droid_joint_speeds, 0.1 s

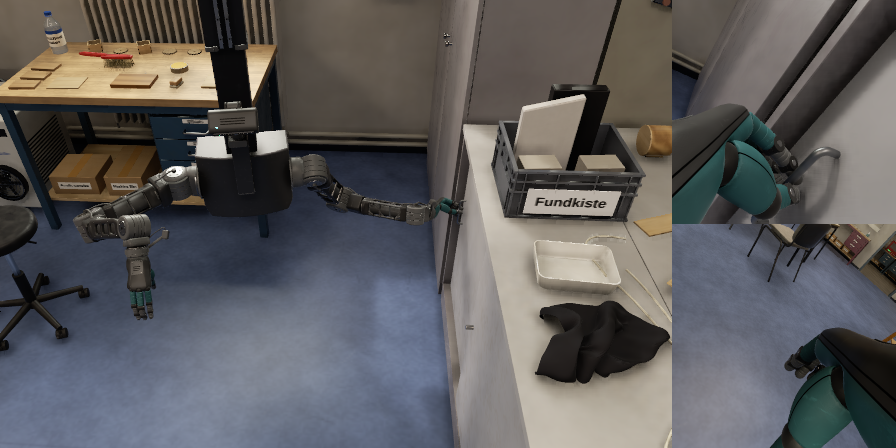R joints 84 57 -58 104 -112 89 -140, 578 -287 706, 0 0 -100, 100 0 0, 96, tips 15 -12 123, 21 106 124, 4 106 125, -13 107 122. L joints -33 17 63 108 -31 -74 149, 38 846 486, 19 92 -35, 98 -21 -1, 0, tips 16 -38 124, 26 -50 124, 5 -54 125, -12 -51 122. Torso joints 4. Base. Camera 1763 115 1887, -77 10 -63, 14 99 -2

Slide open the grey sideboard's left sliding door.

[-0.01, 0.02, 0.00, 0.03, 0.01, 0.01, 0.01, 0.00, 0.000, 0.000, 0.000, 0.000, 0.000, 0.000, 0.000, 0.000, 0.000, 0.000, 0.000, 0.000, 0.05, 0.10, -0.18, 0.01, -0.06, -0.18, 0.07, 1.00, 0.000, 0.000, 0.000, 0.000, 0.000, 0.000, 0.000, 0.000, 0.000, 0.000, 0.000, 0.000, -0.001, 0.000, 0.000, 0.00]
